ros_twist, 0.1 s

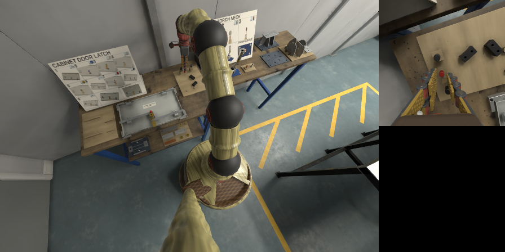R 745 -149 60, 0 0 -100, -94 34 0, 23. Base. Camera 33 164 752, 35 -17 -92, -44 -90 0

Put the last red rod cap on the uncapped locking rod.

twist: {linear: {x: -0.002, y: -0.007, z: -0.026}, angular: {x: -0.08, y: 0.04, z: 0.17}}
gripper: {position: 0.024}
cmd_vel: {linear: {x: 0.000, y: 0.000}, angular: {z: 0.00}}
